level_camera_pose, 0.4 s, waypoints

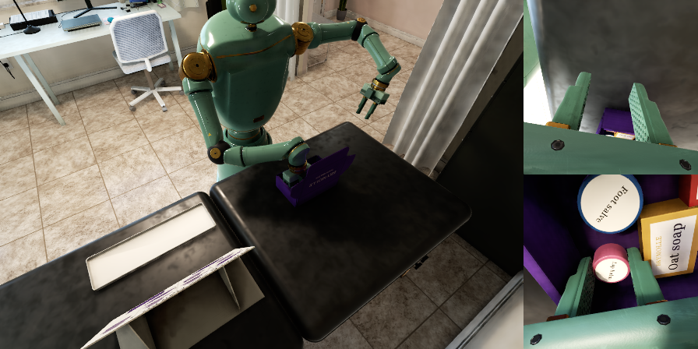R 133 882 694, 10 98 -18, 85 1 53, 34. L 443 759 1046, -31 93 -20, 54 0 -84, 40. Base. Camera 1578, -1 74 67, 100 2 0
R533721423510598482585501553034 L611690511469593480554500416040 B500500500

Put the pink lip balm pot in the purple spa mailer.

R534723424510598482585501553048
